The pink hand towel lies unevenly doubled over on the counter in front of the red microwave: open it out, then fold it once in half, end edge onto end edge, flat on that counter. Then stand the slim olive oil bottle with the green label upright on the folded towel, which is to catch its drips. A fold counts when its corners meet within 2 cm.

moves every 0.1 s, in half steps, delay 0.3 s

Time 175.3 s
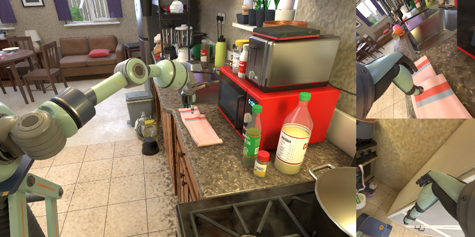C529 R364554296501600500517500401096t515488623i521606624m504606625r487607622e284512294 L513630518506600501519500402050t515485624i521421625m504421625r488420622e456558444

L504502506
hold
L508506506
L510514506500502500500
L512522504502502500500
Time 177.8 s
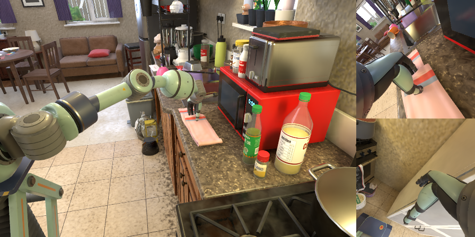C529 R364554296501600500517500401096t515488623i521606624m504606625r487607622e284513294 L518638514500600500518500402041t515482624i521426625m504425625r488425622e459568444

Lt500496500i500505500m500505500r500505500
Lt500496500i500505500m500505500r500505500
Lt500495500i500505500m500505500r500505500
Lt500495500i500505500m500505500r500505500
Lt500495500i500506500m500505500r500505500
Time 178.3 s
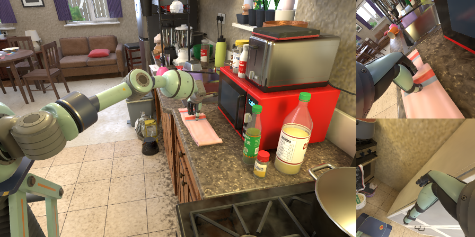C529 R364554296501600500517500401096t515488623i521606624m504606625r487607622e284513294 L518638514500600500518500402028t515477624i521434625m504433625r488433622e459568444

Lt500495500i500506500m500505500r500505500
Lt500495500i500506500m500505500r500505500
Lt500495500i500506500m500505500r500505500
Lt500494500i500506500m500505500r500505500
Lt500494500i500507499m500505500r500505500
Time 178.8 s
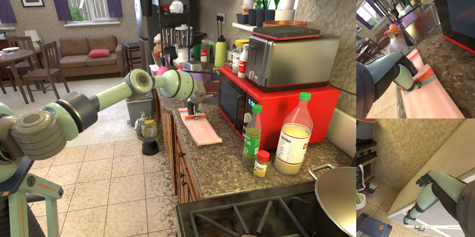C529 R364554296501600500517500401096t515488623i521606624m504606625r487607622e284513294 L518638514500600500518500402013t515470625i521442626m504441625r488441622e459568444

Lt500493499i500506498m500505500r500505500
Lt500491499m500506500r500506500
Lt501490497i500505498m500502498
Lt502477492i499512495m500506496
Lt504465486i498518492m501510495
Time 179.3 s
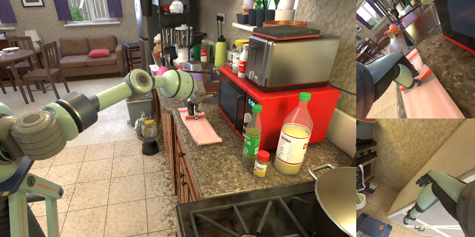C529 R364554296501600500517500401096t515488623i521606624m504606625r487607622e284513294 L518638514500600500518500402004t515467626i521449626m504448626r488448622e459568444

Lt504462483i496519491m501511495
hold
Li497520490
hold
hold
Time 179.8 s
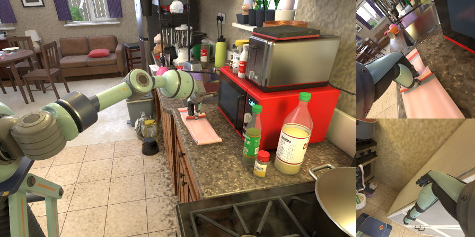C529 R364554296501600500517500401096t515488623i521606624m504606625r487607622e284513294 L518638513500600500518500402000t515466626i521451625m504450626r488453622e459568444

hold
L504478494
L506454478
L509434458500498502500
L511430440
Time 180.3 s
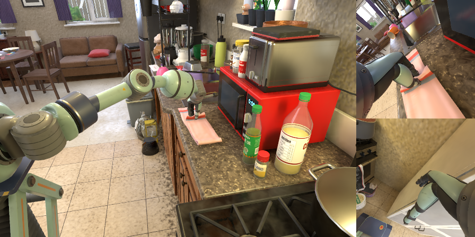C529 R364554296501600500517500401096t515488623i521606624m504606625r487607622e284513294 L518638513500600500518500402000t515465625i522450626m504450626r488453622e459568444

L513434426498498504500
L515440418498500506500
L520444412498500506500e511414452
L518444412498498506500e513422450
L518444412e513430450
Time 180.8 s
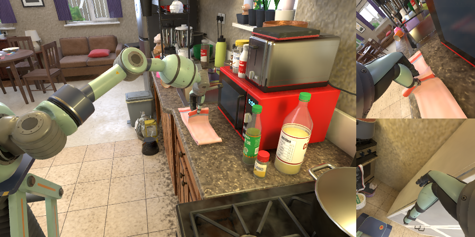C529 R364554296501600500517500401096t515488623i521606624m504606625r487607622e284513294 L521621498498600500519500402000t515465625i522450626m504450626r488453622e457549441

L520446412498498504500
L520450408498498506500
L520460404496498506500
L522474400496498506500
L522490398
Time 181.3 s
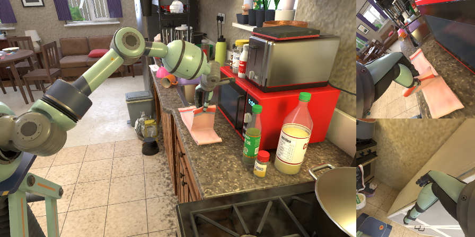C529 R364554296501600500517500401096t515488623i521606624m504606625r487607622e284512294 L526606473494600500519501402000t515465625i522450626m504450626r488453622e458532431

L520508398500500500500
L520520400500500496500
L518536402500498496500
L518548406500498496500
L518556410500498494500
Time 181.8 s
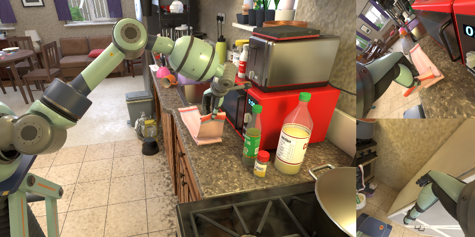C529 R364554296501600500517500401096t515488623i521606624m504606625r487607622e284512294 L531603446492600499520501402000t515465625i522450626m504450626r488453622e463526421

L518558412
L516558412500500494500
L516560414
L514560416500500496500
L513558422500500496500
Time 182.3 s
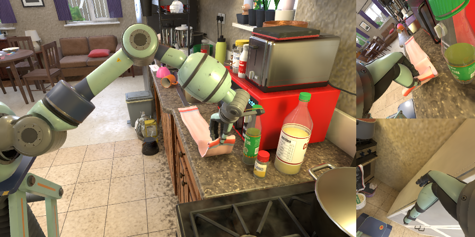C529 R364554296501600500517500401096t515488623i521606624m504606625r487607622e284512294 L536617421495600500521501402000t515465625i522450626m504450626r488453622e472528412

L513550436500500496500
L511540450498500496500
L507532462498500496500
L505524472
L502512486
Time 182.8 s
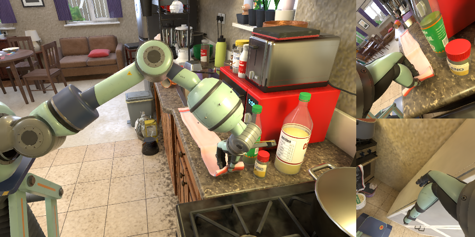C529 R364554296501600500517500401096t515488623i521606624m504606625r487607622e284512294 L540631400499600500521501402000t515465625i522450626m504450626r488453622e481537402

hold
hold
hold
hold
hold
L498498502
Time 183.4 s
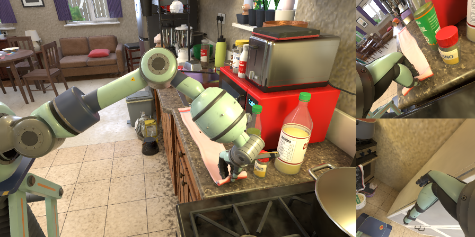C529 R364554296501600500517500401096t515488623i521606624m504606625r487607622e284512294 L541636395500600500521500402000t515465625i522450626m504450626r488453622e484541400

L496498502
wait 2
L500500502
Lt504465484
Lt503475490i498511495m501503497r499494500
Lt501496497i499494500m500490499r499483502
Lt500511499i499482500m500482500r499481501
Lt500514499i499482500m500486499r501483499
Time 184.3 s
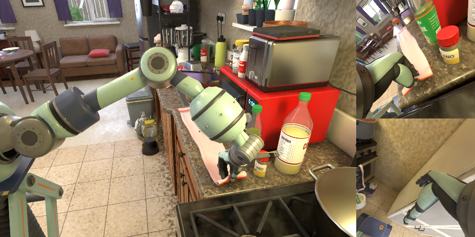C529 R364554296501600500517500401096t515488623i521606624m504606625r487607622e284512294 L541636395500600500521500402000t515465625i522450626m504450626r488453622e484541400

Lt500514500i500484499m500488500
Lt500506500i500494499m500495500
Lt500501501i500499500
L500496502t500500501i500500501m500499500r500498500
L500482502t500501500i500499500m500498500r500498500
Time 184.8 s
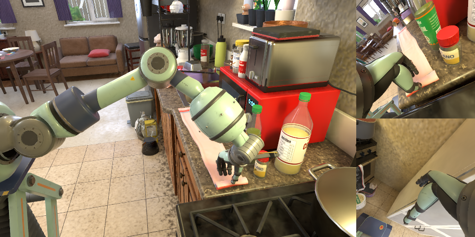C529 R364554296501600500517500401096t515488623i521606624m504606625r487607622e284512294 L541636395500600500521500402030t515476624i521431626m504432625r488430622e484541400

L500466504t500501500m500499500
L498452514t500504500i500496500m500496500r500496500
L493446528t500501500i500499500m500499500r500499500
L487458556500500496500t500504500i500496500m500496500r500496500
L480476584502500494500t500501500i500499500m500499500r500499500
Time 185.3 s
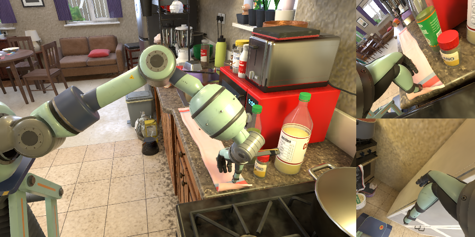C529 R364554296501600500517500401096t515488623i521606624m504606625r487607622e284512294 L541633395500600500521500402035t515478625i521428625m504428625r488428622e483539400

L478490602502500494500t500503500i500497500m500497500r500497500
L478498606500500494500t501501500i500499500m500499500r500499500
L478500606500500494500t501503500i500497500m500498500r500498500
L478500606502500494500t500501500i500499500m500499500r500499500
L476498606502498494500t500502500i500498500m500498500r500498500
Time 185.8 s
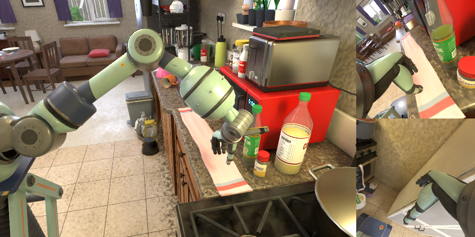C529 R364554296501600500517500401096t515488623i521606624m504606625r487607622e284512294 L538623408503600501521500402042t514482625i521425625m504424625r488424622e475530407

L478500606502500494500i500499500
L478504606t500502500m500498500
L480514602500500498500i500499500m500499500r500499500
L482530592498500504500
L487542580498500510500
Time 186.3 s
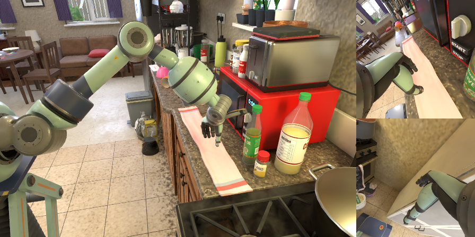C529 R364554296501600500517500401096t515488623i521606624m504606625r487607622e284512294 L532623438510600502522500402048t515484625i521422625m504422625r488421621e467527417

L489544566498500512500
L493536552500500510500
L493528540500500508500
L495520530500500506500
L498512520
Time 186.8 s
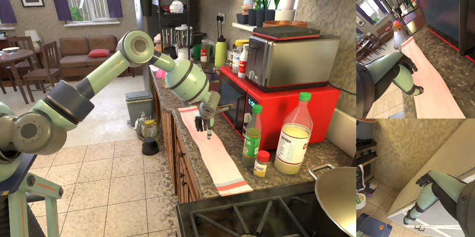C529 R364554296501600500517500401096t515488623i521606624m504606625r487607622e284512294 L527631461505600500522499402050t515486625i521421625m504421625r488420621e466534425

hold
hold
hold
hold
hold
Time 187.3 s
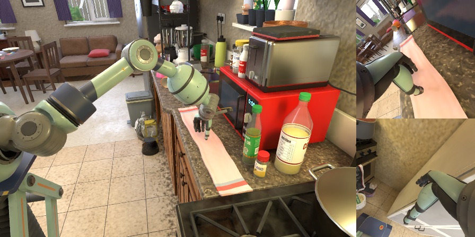C529 R364554296501600500517500401096t515488623i521606624m504606625r487607622e284512294 L526636467500600500522500402050t515486625i521421625m504421625r488420621e467540427

hold
hold
L502500502
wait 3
L500502504
L500506504500502500500
L500510504
L500512504
L502512504
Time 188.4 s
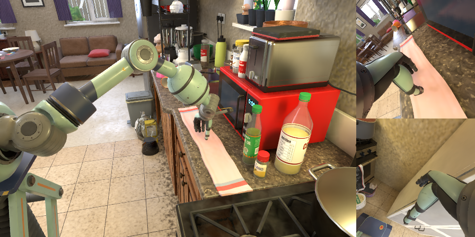C529 R364554296501600500517500401096t515488623i521606624m504606625r487607622e284512294 L526636467500600500522500402050t515486625i521421625m504421625r488420621e467540427

L502512502
L500512502
L500512502
R498500504 L500500502
R500500504
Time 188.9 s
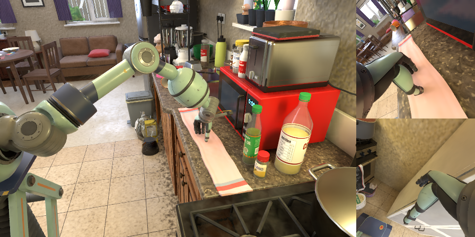C529 R364554296501600500517500401096t515488623i521606624m504606625r487607622e284512294 L526639467500600500521500402050t515486625i521421625m504421625r488420621e468541427

hold
hold
hold
hold
hold
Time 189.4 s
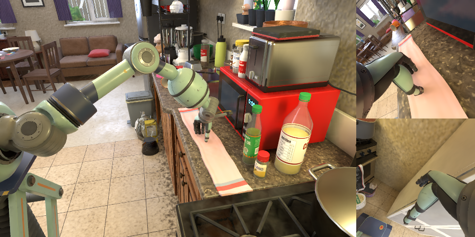C529 R364555296501600500517500401096t515488623i521606624m504606625r487607622e283512294 L526639467500600500521500402050t515486625i521421625m504421625r488420621e468541427

hold
L502504502t500498499i500501500m500501500r500501500
Lt500495500i500505500m500505500r500505500
Lt500495500
Lt500495500i500505500m500505500r500505500
L502504504t500496500i500505500m500505500r500505500
L500506504t500496500i500505500m500505500r500505500
Lt500496500i500505500m500505500r500505500
L502504502t500496500i500505500m500505500r500505500
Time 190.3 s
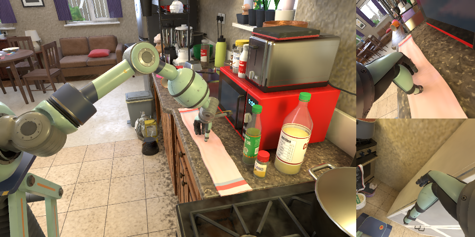C529 R364555296501600500517500401096t515488623i521606624m504606625r487607622e283512294 L526639467500600500521500402042t515482624i521425625m504425625r488425622e468542427

L502504502498500502500t500495500i500505500m500505500r500505500
Lt500495500i500505500m500505500r500505500
Lt500495500i500505500m500505500r500505500
L502506502t500495500i500505500m500505500r500505500
Lt500494500i500505500m500505500r500505500
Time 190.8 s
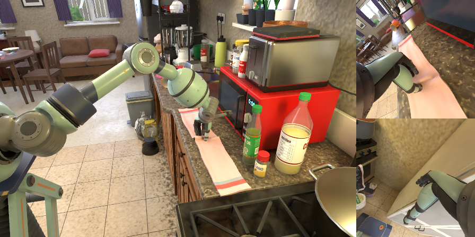C529 R364555296501600500517500401096t515488623i521606624m504606625r487607622e283512294 L525639467500600500521500402030t515477625i521433625m504433625r488433622e468542427

L502504502t500494500i500505500m500505500r500505500
Lt500494500i500505500m500505500r500505500
Lt500494500i500505500m500505500r500505500
Lt500494500i500505500m500505500r500505500
Lt501493500i500506500m500505500r500505500
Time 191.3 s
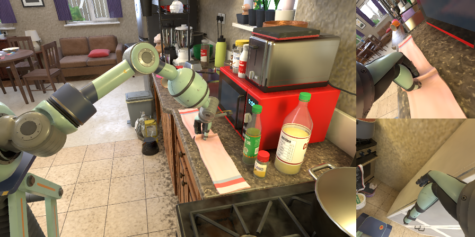C529 R364555296501600500517500401096t515488623i521606624m504606625r487607622e283512294 L525639467500600500521500402015t515470625i521440625m504440625r488441622e468542428

Lt501493500i500506500m500505500r500505500
Lt500492499i500507499m500506500r500505500
Lt500496498i500507498m500507499
Lt501488497i500507498m500503498
Lt502475492i499513495m501506496
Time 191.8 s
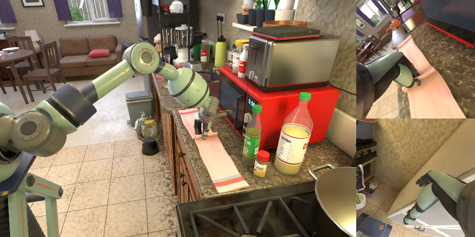C529 R364555296501600500517500401096t515488623i521606624m504606625r487607622e283512294 L525639467500600500521500402004t515465626i521446626m504446626r488448622e468542428

L502504500t504464485i498519492m501508495
Lt504462482i497521490m501510494
hold
hold
hold
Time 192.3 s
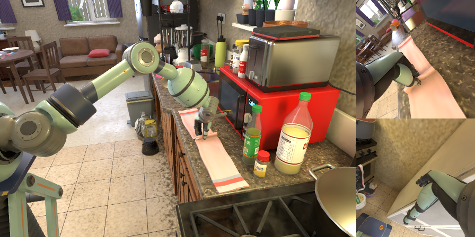C529 R364555296501600500517500401096t515488623i521606624m504606625r487607622e283512294 L525639467500600500521500402000t515464626i521449626m504449626r488453622e468542428

L502490504
L502474504
L500458508
L498448512
L494440524502500500500
L493436534504500500500
L489428548506502502500
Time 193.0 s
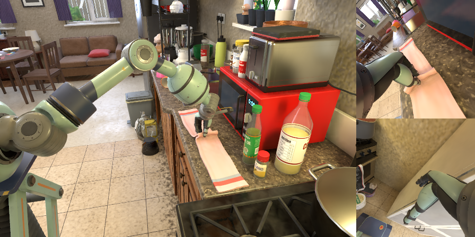C529 R364555296501600500517500401096t515488623i521606624m504606625r487607622e283512294 L526636467500600500521500402000t515463626i521448626m503449625r488453622e467539428

L487422556508502502500
L487420562508500500500
L485420562508500502500
L485418562508500502500
L485418562508500502500
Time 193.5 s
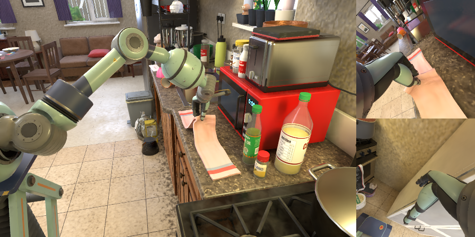C529 R364555296501600500517500401096t515488623i521606624m504606625r487607622e283512294 L523617476499600504520504402000t515463626i521448626m503449625r488453622e460531429

L487418562508500500500
L487420562508502502500
L487416560508502502500e496470478
L489414554508500502500e505468468
L491408546510500500500e505468466
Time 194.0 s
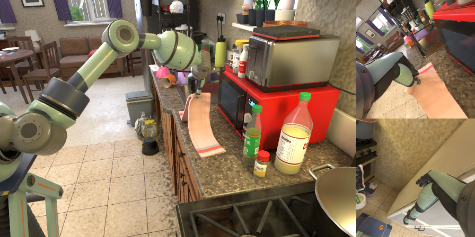C529 R364555296501600500517500401096t515488623i521606624m504606625r487607622e283512294 L519597490498599511520511403000t515463625i521448626m503449625r488453622e454526431

L493408540510500502500e503474472
L495412532510500502500e502476474
L498422524508500500500e504476476
L500434518506500500500
L502442514504500502500
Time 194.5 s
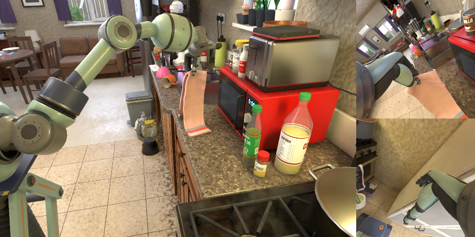C529 R364555296501600500517500401096t515488623i521606624m504606625r487607622e283513294 L515574503497598519519519404000t515462625i521448626m503449625r488453622e453523429

L504452512504500502500
L504464508504500500500
R500498504 L504484494
L504502478e495456460
L507514462e499448444
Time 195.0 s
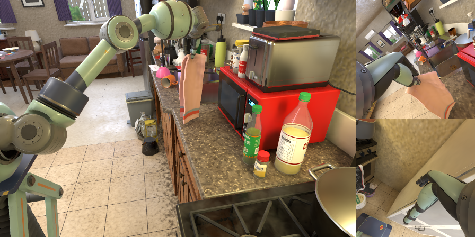C529 R364555296501600500517500401096t515488623i521606624m504606625r487607622e283512294 L514555508495597525518525405000t515462625i521448626m503449625r488453622e455524427

L509522452e505446432
L511530440e509448424
L513536430500500500500e511452420
L513542422502500500500
L515548418504500500500
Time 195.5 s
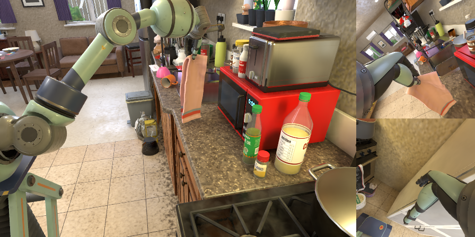C529 R364554296501600500517500401096t515488623i521606624m504606625r487607622e283512294 L516556500495596526518526405000t515462625i521448626m503449625r488453622e455517420

L515554420
L515558422502500502500
L515564426
L513570430502500500500
L513572432502500500500e535508431
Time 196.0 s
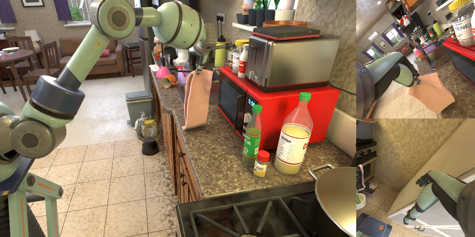C529 R364555296501600500517500401096t515488623i521606624m504606625r487607622e283512294 L520568479495596529518529406000t515462625i521448626m503449625r488453622e458509405

L513572432502500500500
L513572432502498500500
L513572432502500500500
L513574432502500500500
L513572432502500500500
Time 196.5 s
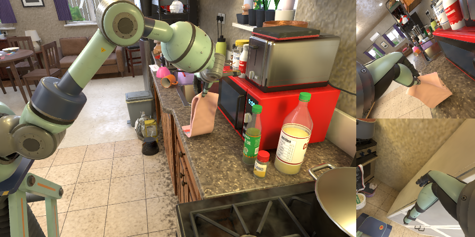C529 R364555296501600500517500401096t515488623i521606624m504606625r487607622e283512294 L524586459494595531518532407000t515462625i521448626m503449625r488453622e466511392

L513572432502500500500
L515572432502500500500
L513574432502500502500
L513574432502500502500
L513572434502500500500
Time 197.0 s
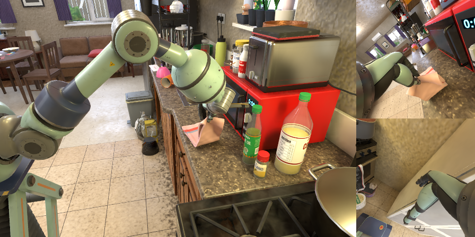C529 R364554296501600500517500401096t515488623i521606624m504606625r487607622e283512294 L527606441494594534518534408000t515462625i521448626m503449625r488453622e475519382

L515570434502500500500
L513564440502500500500e529550469
L511554446
L509540452
L509528456500502500500
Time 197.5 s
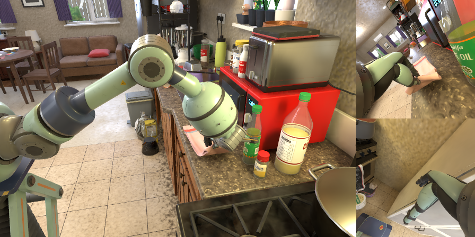C529 R364554296501600500517500401096t515488623i521606624m504606625r487607622e283512294 L531625422493593536518537409000t515462625i521448626m503449625r488453622e483531375

L507518464
L507512470
L504506484
hold
hold
